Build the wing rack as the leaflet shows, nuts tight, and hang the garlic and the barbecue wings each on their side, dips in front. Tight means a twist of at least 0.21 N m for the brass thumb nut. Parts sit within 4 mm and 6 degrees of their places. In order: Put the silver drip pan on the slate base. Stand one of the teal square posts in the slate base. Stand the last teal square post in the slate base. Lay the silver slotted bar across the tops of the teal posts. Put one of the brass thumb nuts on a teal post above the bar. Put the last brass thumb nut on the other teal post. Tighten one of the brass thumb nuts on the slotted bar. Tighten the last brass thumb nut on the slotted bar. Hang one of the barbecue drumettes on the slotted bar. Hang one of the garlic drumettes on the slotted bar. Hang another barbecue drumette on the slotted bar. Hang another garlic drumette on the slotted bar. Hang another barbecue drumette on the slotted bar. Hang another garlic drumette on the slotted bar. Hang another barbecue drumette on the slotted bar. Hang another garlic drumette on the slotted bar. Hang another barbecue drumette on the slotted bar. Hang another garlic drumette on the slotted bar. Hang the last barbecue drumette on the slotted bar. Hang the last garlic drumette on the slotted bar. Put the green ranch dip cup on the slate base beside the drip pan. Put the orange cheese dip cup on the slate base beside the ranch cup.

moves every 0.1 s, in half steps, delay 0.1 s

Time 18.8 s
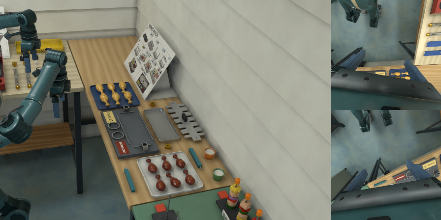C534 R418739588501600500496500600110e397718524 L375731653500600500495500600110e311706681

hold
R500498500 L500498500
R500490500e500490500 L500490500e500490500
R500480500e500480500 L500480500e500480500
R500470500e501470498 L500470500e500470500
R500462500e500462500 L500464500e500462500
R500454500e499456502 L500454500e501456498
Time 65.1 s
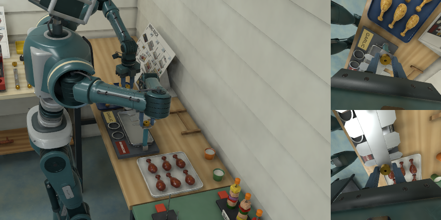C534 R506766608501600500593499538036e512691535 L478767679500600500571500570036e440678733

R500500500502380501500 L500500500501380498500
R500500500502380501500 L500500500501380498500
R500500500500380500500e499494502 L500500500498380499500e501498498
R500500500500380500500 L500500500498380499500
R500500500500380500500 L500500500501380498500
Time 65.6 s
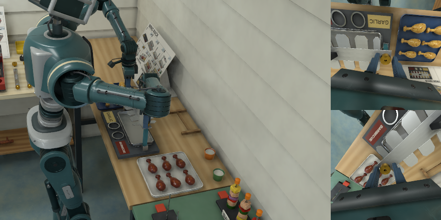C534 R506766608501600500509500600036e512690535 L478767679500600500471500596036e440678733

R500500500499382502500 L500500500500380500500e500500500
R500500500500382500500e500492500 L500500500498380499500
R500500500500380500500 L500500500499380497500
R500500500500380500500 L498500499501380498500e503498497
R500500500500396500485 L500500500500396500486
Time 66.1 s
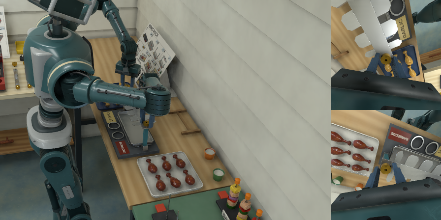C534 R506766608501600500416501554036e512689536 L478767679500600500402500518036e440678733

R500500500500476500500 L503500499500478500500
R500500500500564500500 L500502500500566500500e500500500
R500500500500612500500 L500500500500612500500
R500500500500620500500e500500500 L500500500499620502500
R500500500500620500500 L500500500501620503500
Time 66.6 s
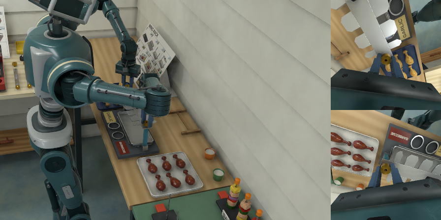C534 R506766608501600500431500572026e512690535 L478767679500600500409500541026e440678733

R500500500500620500500 L500500500502620501500e500498500
R500500500500622500500 L497500501502620501500
R500500500500620500500e500500500 L499500502502620501500e501498498
R499500502500620500500 L499500502501620503500
R499500502500620500500 L499500502501620503500
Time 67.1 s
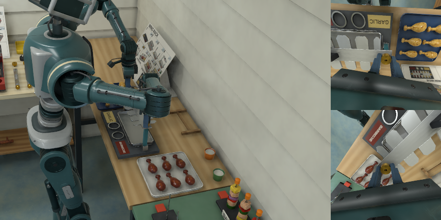C534 R506766607501600500522500598026e512690535 L478767678501600500483500599026e440678733

R499500502501620498500 L499500502502620501500e503498497
R500500500501620498500 L499500502502620501500
R500500500500620500500e499498502 L499500502502620501500
R502500501500620500500 L500500500502620501500
R502500501498620499500 L500500500502620501500e503498497
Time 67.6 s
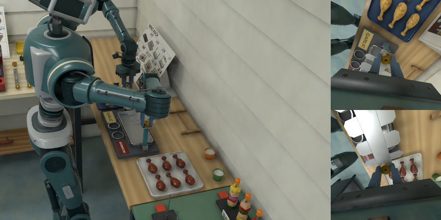C534 R506766607500600500599500515026e512691535 L478767679500600500586500551026e440678734

R500500500498620499500 L499500502502620501500
R500500500501620498500 L499500502502620501500e501496498
R500500500501620498500 L499500502502620501500
R500500500500620500500 L500502500502622501500e503498499
R500500500500620500500 L500502500502620501500
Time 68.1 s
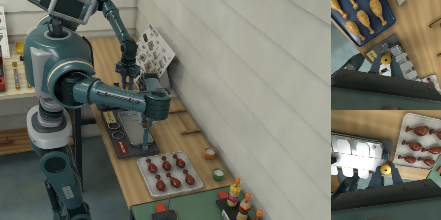C534 R506766607501600501559500419026e512693534 L478767679500600500585500447026e440679733

R502500501498622499500e501500503 L499500502502620501500e503500497
R501500503500622500500 L499500502501620503500
R499500502500620500500 L499500502501620503500e503498497
R500500500500620500500 L499502502502620501500
R500500500500620500500e499504497 L500502500502620501500
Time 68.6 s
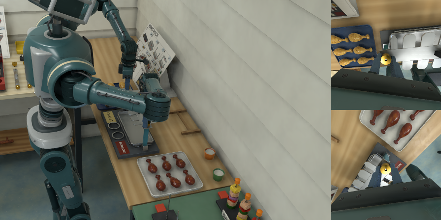C534 R506766608501600500455501411026e512694534 L478767679500600500492500400026e440679733

R500500500500612500500 L499500502502612501500e500498500
R500500500500572500500 L501500503502572501500
L502500501500528500500
R500500500500504500500
hold
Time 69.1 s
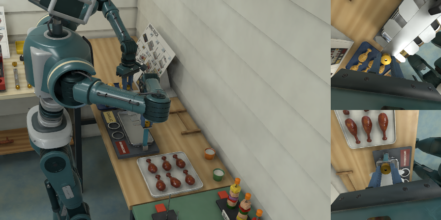C534 R506766608501600501410501456025e512695534 L478767679500600500433500425026e440679734

R500500500500492500515 L500500500500492500515
R500500500500452500510 L500500500500452500511
R500500500500408500500 L500502500500408500500e503498497
R500500500500384500500 L500502500501384498500
R500500500500380500500 L500500500501380498500
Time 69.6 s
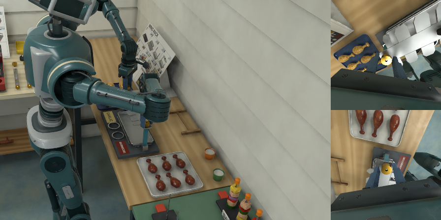C534 R506766608501600500438501422035e512694534 L478767679500600500472500404037e440679733

R500500500500380500500e501492503 L500498500500380500500e500498500
R500500500500380500500 L500500500500380500500
R500500500500380500500 L500500500500380500500e500496500
R500500500499380502500 L500500500498380499500
R500500500499380502500e501492503 L500500500499380497500e498494499
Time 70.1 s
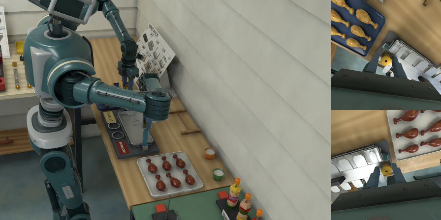C534 R506766608501600500541500409035e512693535 L478767679500600500573501431037e440679733

R500500500502380501500 L500500500501380498500
R500500500502380501500 L500500500500380500500
R500500500500380500500e499494502 L501500498500380500500e502500501
R500500500500380500500 L500500500500380500500
R500500500500380500500 L500500500498380499500e501496498
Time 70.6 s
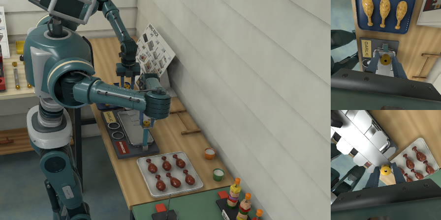C534 R506766608501600500600499495035e512692535 L478767679500600501594500533037e440678733

R500500500502380501500 L500500500498380499500
R500500500502380501500e499490502 L500500500500380500500
R500500500500380500500 L500500500500380500500
R502500501500380500500 L500500500501380498500e500498500
R500500500499380502500 L500500500501380498500
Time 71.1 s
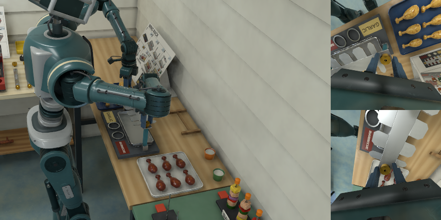C534 R506766608501600500550499586035e512690535 L478767679500600501514500599037e440678733

R500500500500380500500 L500500500498380499500e498496499
R500500500500380500500 L500500500498380499500
R500500500500380500500e500494500 L500500500500380500500
R500500500500380500500 L500500500500382500500
R500500500500380500500 L500500500499380497500e501500498
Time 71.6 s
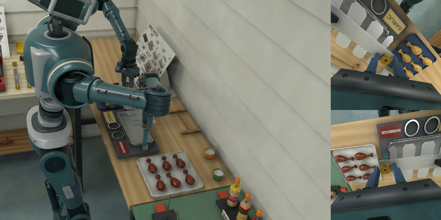C534 R506766608501600500447500585035e512690535 L478767679499600501419499558037e440678733

R500500500500380500500 L500500500499380497500
R500500500500396500486 L500500500500396500485
R500500500500478500500e501496503 L500500500500476500500e501498498
R500500500500566500500 L500500500500566500500
R500500500500610500500 L500500500500612500500
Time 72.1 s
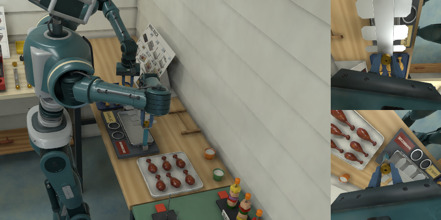C534 R506766608501600500407501537026e512689536 L478767679500600500400500499026e440678733

R500500500500620500500 L500500500500620500500e501498498
R500500500500620500500 L500500500502620501500
R500500500500620500500e500496500 L500500500502620501500
R499500502500620500500 L499500502501620503500
R499500502500620500500 L499500502501620503500e503500497
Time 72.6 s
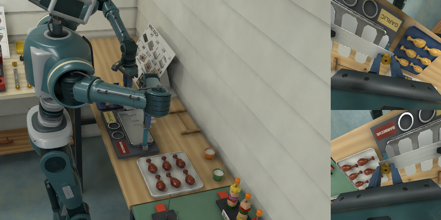C534 R506766607501600500489500599025e512690535 L478767678500600500452500588026e440678733

R499500502500620500500 L499500502502620501500
R500500500501622498500 L499500502502620501500
R499500502501622498500e499502497 L499500502502620501500e503498497
R501500503501620498500 L499500502502620501500
R501500503501620498500 L499500502502622501500
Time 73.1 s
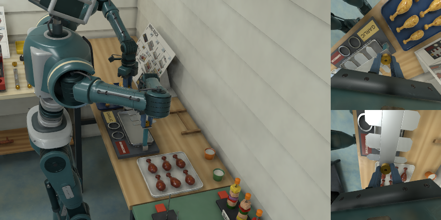C534 R506766607501600500584500555025e512691535 L478767679500600499556501583026e440679734

R502500501501620498500 L499500502502620501500e503498497
R502500501501620498500 L500500500502620501500
R502500501501620498500e499500496 L500500500503620499500
R502500501501620498500 L500500500502620501500
R500500500500620500500 L499500502502620501500e500496500
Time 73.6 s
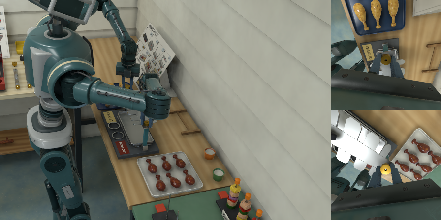C534 R506766608500600500587500451025e512692535 L478767678500600500599500488026e440679733

R500500500500620500500 L499500502502620501500
R500500500498620499500e500502500 L499500502502620501500e501496498
R500500500498620499500 L499500502502620501500
R500500500498620499500 L499500502502622501500
R500500500500620500500e500502500 L500500500502620501500e503498499
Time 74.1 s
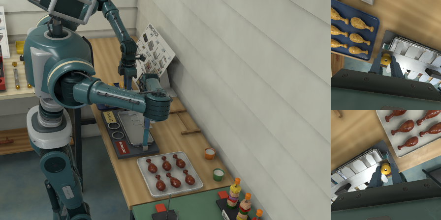C534 R506766608500600500497500400025e512694535 L478767679500600500535500406026e440679733

R500500500500620500500 L500500500501620503500
R500500500501620498500 L499500502501620503500e503496497
R500500500500614500500 L499500502502612501500
R502500501500572500500 L499500502502572501500
R501500503500528500500 L500500500502528501500
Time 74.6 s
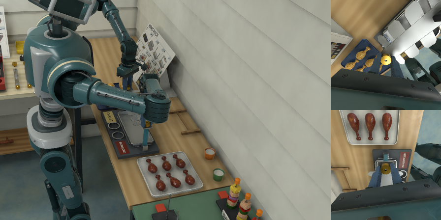C534 R506766607500600500412500452025e511695534 L478767679500600500437500422026e440679734

hold
hold
R500500500501450498515 L501500503500452500515
R500500500503402499511e500490500 L501500503500404500511e501496498
R500500500502382501500 L500500500500382500500
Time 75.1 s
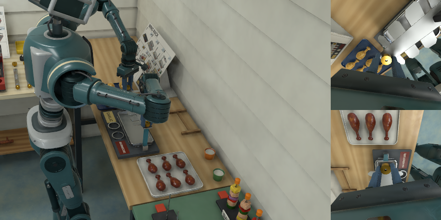C534 R506766608501600500416500445025e512695534 L478767679500600500443500418032e440679734

R500498500500380500500 L501500498501380498500
R500500500500380500500 L501500498501380498500e503498497
R500500500500380500500 L500500500500380500500
R500500500500380500500e501490498 L500500500500380500500
R500500500502380501500 L500500500498380499500
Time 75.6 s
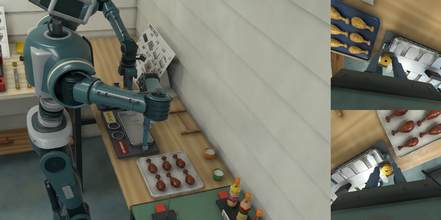C534 R506766608501600500520500402036e512694535 L478767679500600501555501417037e440679733

R500500500502380501500 L498500499499380497500e498496499
R500500500500380500500 L498500499500380500500
R500500500500380500500e501490503 L500500500500380500500
R500500500500380500500 L502500501500380500500
R500500500500380500500 L499500502500380500500e500498500
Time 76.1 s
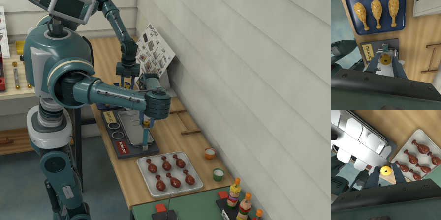C534 R506766608501600500593499463036e512692535 L478767679500600500600500500037e440679733

R500500500500380500500 L500500500500380500500
R500500500500380500500 L500500500501380498500e501498498
R500500500500380500500 L500500500499380497500
R500500500499380502500e499492502 L500500500498380499500e501498498
R500500500499382502500 L500500500498380499500
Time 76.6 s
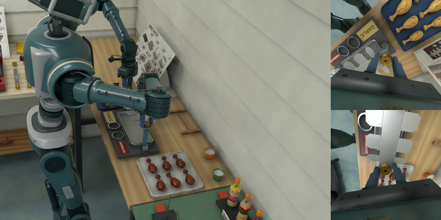C534 R506766608501600500568499573036e512692535 L478768679500600500536500593037e440679733

R500500500502380501500 L500500500500380500500
R500500500502380501500e500494500 L500500500500380500500e501498498
R500500500500380500500 L500500500500380500500
R500500500500380500500 L500500500501380498500
R500500500500380500500e501494503 L500500500499380497500e497498501
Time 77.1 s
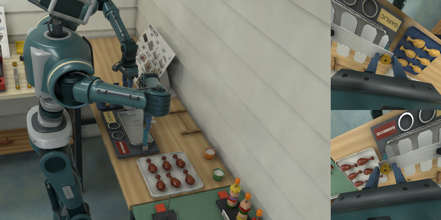C534 R506766608501600500466500594036e512690536 L478768679500600501433499575037e440678733

R500500500500380500500 L500500500498380499500
R500500500500380500500 L500500500498380499500
R500500500499396502485 L500500500500396500485e503500497
R500500500500478500500 L500500500500478500500
R500500500500566500500e500498500 L501500498500566500500
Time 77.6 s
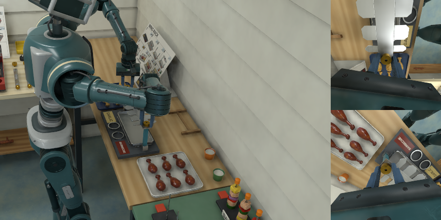C534 R506766608500600500403500525028e512689536 L478768679500600500401500487027e440678733

R500500500500610500500 L500500500500612500500
R500500500500620500500 L500500500500620500500e501498498
R500500500500620500500 L500500500502620501500
R500500500500620500500e499502502 L498500499502620501500
R500500500500620500500 L498500499501620503500e503498497
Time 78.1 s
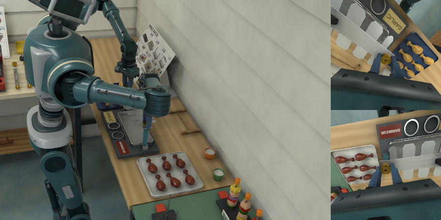C534 R506766608501600500468500595025e512690535 L478768679500600500435500576026e440678733

R500500500500620500500 L499500502501620503500
R500500500500620500500 L499500502501620503500
R499500502500620500500 L499500502502620501500e500496500
R499500502500620500500 L499500502502620501500
R499500502500620500500e500502500 L499500502502620501500
